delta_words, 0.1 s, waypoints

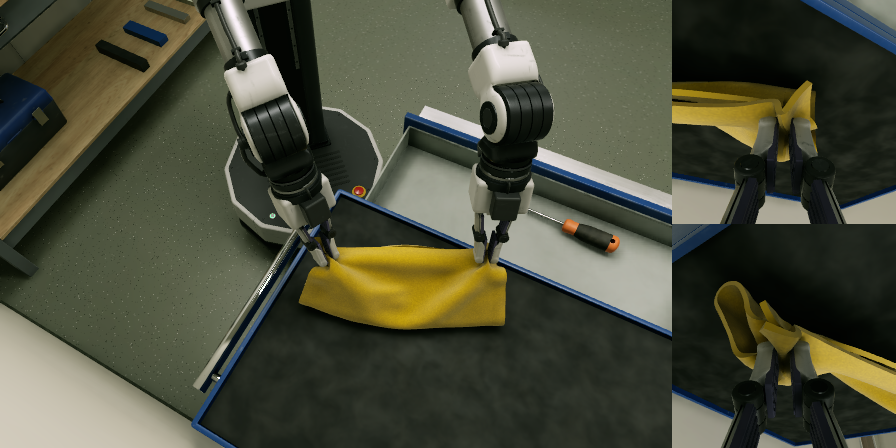R -53 696 336, 21 93 -31, 82 0 57, 8. L 184 695 331, -3 92 -39, 100 1 -6, 7. Camera 1766, -5 88 48, 100 5 0

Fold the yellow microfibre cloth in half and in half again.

R right 1 up 28 near 7 tipnear 1 tipright 1 close 3 L up 29 near 8 tipaway 1 close 2
